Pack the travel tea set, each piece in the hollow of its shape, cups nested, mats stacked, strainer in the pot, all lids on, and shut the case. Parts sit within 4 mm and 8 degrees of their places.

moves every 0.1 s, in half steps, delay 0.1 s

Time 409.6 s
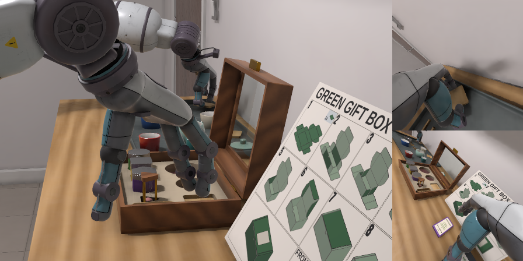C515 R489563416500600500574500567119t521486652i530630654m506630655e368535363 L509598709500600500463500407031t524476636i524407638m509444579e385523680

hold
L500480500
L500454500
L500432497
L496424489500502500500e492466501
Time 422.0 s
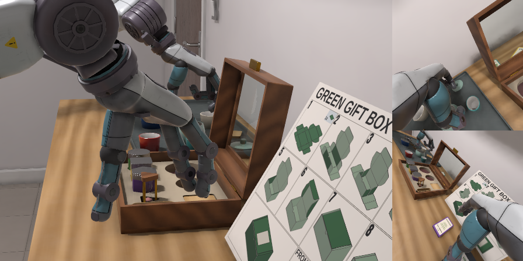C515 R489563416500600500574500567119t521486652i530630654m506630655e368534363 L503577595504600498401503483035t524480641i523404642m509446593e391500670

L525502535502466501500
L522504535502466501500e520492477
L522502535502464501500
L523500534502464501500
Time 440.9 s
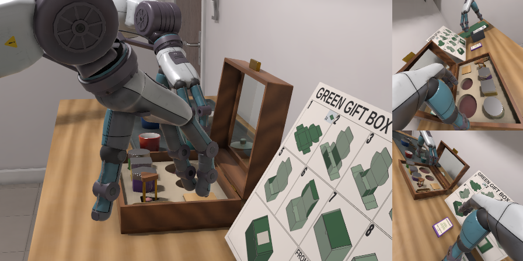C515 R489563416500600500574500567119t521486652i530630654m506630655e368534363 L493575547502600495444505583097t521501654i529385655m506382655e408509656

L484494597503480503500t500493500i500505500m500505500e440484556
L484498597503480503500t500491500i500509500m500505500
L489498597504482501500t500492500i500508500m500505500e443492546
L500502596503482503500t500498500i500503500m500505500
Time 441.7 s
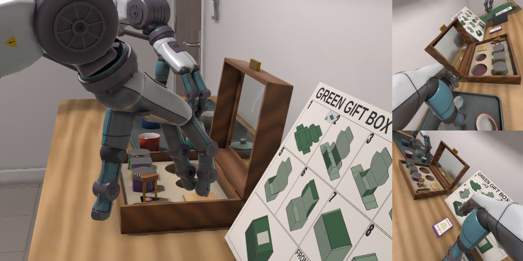C515 R489563416500600500574500567119t521486652i530630654m506630655e368534363 L492575589501600498423502564075t522490654i529395655m506394655e385507677

L532502594501486498500t500496500i500503500m500503500e477508517
L530504596503486500500t501484499i500510499m500506499
L532502594500484500500t500499500i500500499m500501500
L530502596500484500500i500497500e484510512
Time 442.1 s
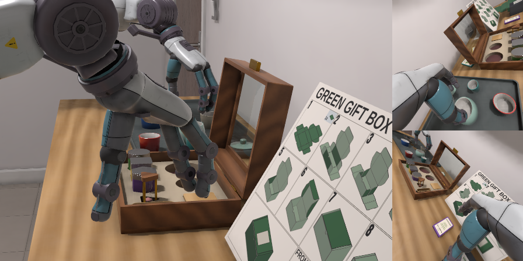C515 R489563416500600500574500567119t521486652i530630654m506630655e368534363 L499576610501600498417502556063t522482653i530401654m506398654e380510681

L530504596501484498500
L529504595501484498500m500499500
L529504595503484500500e493506505
L530502593503486500500
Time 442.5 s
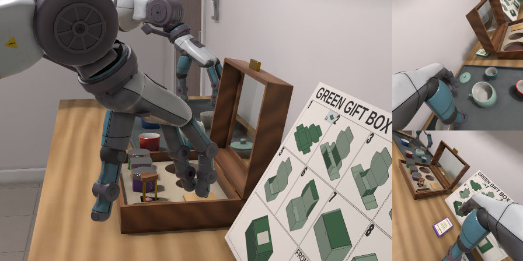C515 R489563416500600500574500567119t521486652i530630654m506630655e368534363 L506576631501600498411502545072t522488653i530396655m506396655e377513684

L530504587501486498500e502508501
L525518581500486500500
L520532565500488500500
L512552540e506518500
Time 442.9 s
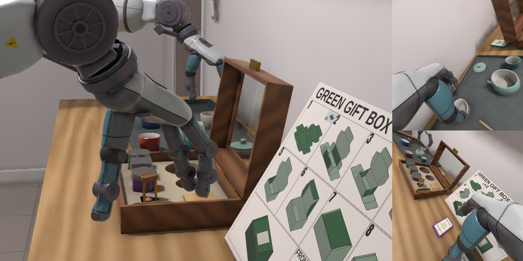C515 R489563416500600500574500567119t521486652i530630654m506630655e368534363 L512579649501600498407502536073t522488653i530396655m506396655e377515684

L507558517
L503550503
L502534501
L500518500
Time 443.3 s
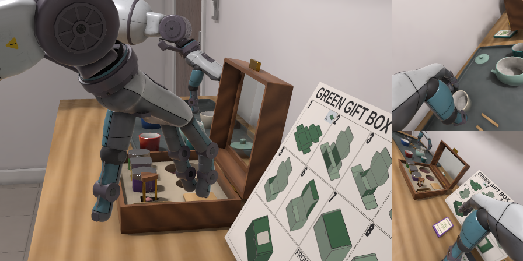C515 R489563416500600500574500567119t521486652i530630654m506630655e368535363 L513590653501600498406502534073t522488653i530396655m506396655e378520684

hold
hold
L498500499
L498502499t500498500i500501500m500502500
L498502499t500495500i500505500m500505500
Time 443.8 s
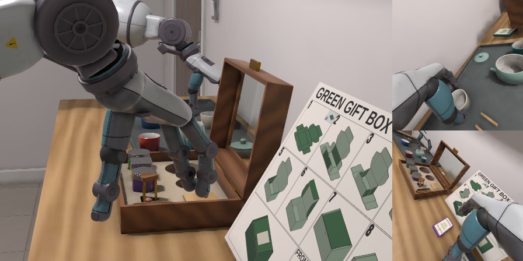C515 R489563416500600500574500567119t521486652i530630654m506630655e368535363 L513591653502600499406502534073t522488653i530396655m506396655e378521684

Lt500495500m500505500
Lt500495500i500505500m500505500
Lt500496500i500505500m500505500
Lt500496500i500505500m500505500
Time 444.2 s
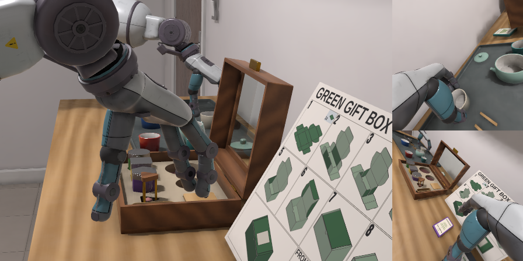C515 R489563416500600500574500567119t521486652i530630654m506630655e368535363 L513592653502600499406502534063t522484653i530400655m506401655e378521684

Lt500496500i500505500m500505500
Lt500496500i500506500m500505500
Lt499500500i500501500m500501500
Lt500496499i500502499
Lt500491499i500504499m500501499
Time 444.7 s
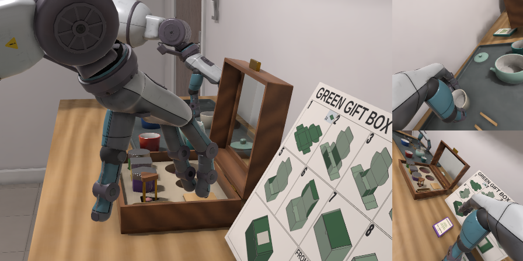C515 R489563416500600500574500567119t521486652i530630654m506630655e368535363 L513592652502600499406502534055t522482654i530406655m506406655e378521684

Lt501490499i500505499m500503499
hold
Lt501490499i500507499m500504499
hold
L500496500
L500484500
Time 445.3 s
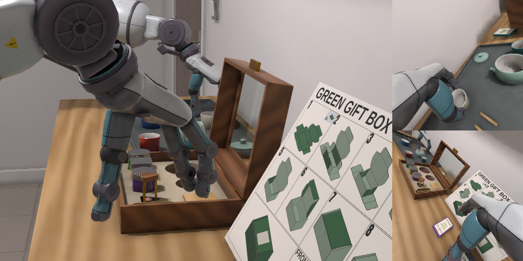C515 R489563416500600500574500567119t521486652i530630654m506630655e368535363 L513592652502600499406502534054t522480653i530406654m506406654e378521684

L500468500
L498448499e496476499
L496436499
L484442500
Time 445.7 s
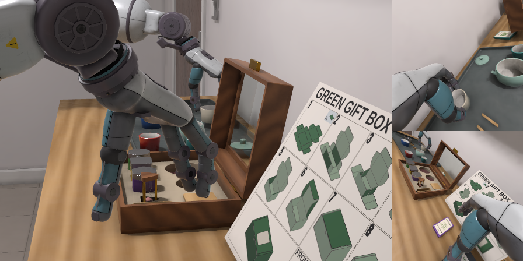C515 R489563416500600500574500567119t521486652i530630654m506630655e368534363 L513585653502600499406502534054t522480653i530407654m506406654e378518685

L467464501
L449480500e453488523
L435492498
L429498499
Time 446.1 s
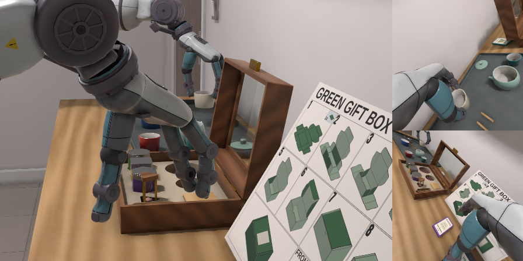C515 R489564416500600500574500567119t521486652i530630654m506630655e368534363 L506576652502600499406502534054t522480653i530407654m506406654e371515688

L430500497e437502527
L430500497
L430500497
L430500497e440506519
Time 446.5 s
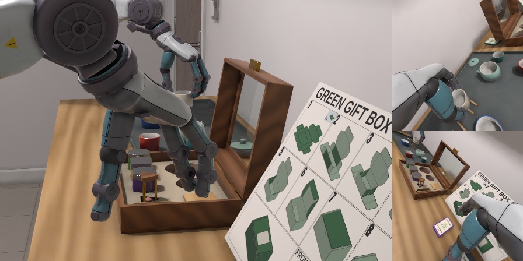C515 R489563416500600500574500567119t521486652i530630654m506630655e368534363 L491576652502600499406502534054t522480653i530407654m506406654e357515694

L432502499
L436504497
L442508497
L462522498
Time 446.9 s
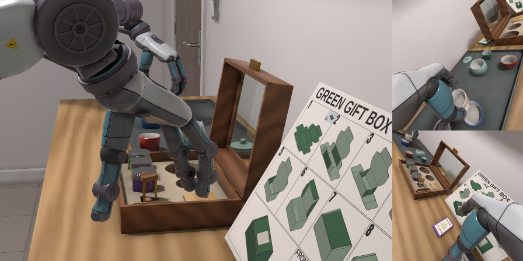C515 R489563416500600500574500567119t521486652i530630654m506630655e368535363 L476577652502600499406502534054t522480653i530407654m506406654e343518698

L483536501
L497536500e500502500
L502528501
L500514500
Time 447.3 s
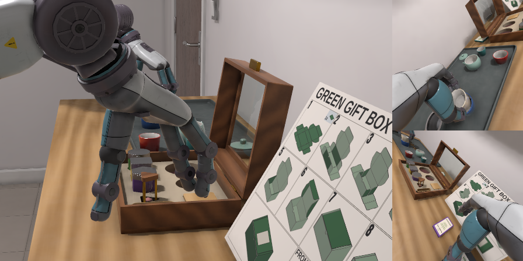C515 R489563416500600500574500567119t521486652i530630654m506630655e368535363 L471583651502600499406502534054t522480653i530407654m506406654e339521700

hold
L500498500
hold
hold
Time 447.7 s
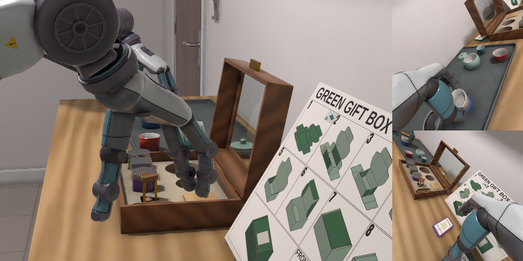C515 R489563416500600500574500567119t521486652i530630654m506630655e368535363 L471585651502600499406502534054t522480653i530407654m506406654e339521699

hold
L500502500
L500506500
L500510500
L500512500
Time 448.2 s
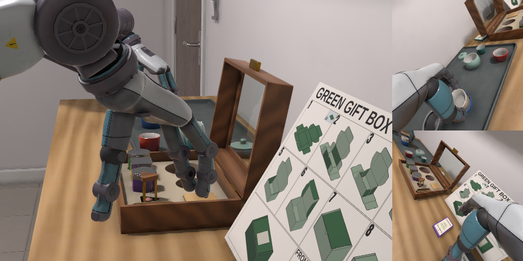C515 R489563416500600500574500567119t521486652i530630654m506630655e368535363 L471585651502600499406502534054t522480653i530407654m506406654e339521699

L500512500
L500510500
L500506500
L500504500
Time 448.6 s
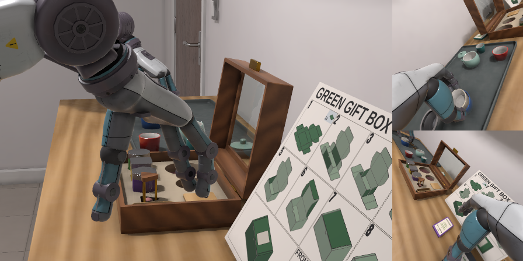C515 R489563416500600500574500567119t521486652i530630654m506630655e368535363 L471588651502600499406502534054t522480653i530407654m506406654e339522700

L500506500
L500506500
L500504500
L500500500
